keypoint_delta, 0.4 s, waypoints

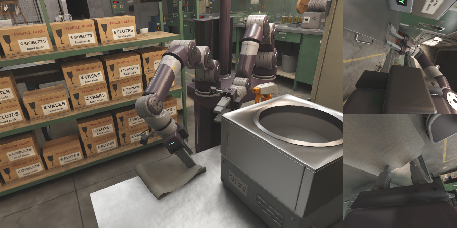R 26 469 622, 49 87 3, -5 -1 100, 51. L 143 387 751, -56 18 -81, -10 -98 -14, 30. Camera 1351, -3 44 90, 100 7 0

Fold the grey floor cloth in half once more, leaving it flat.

R525504483504500502507492511 L500500500500500499500500499
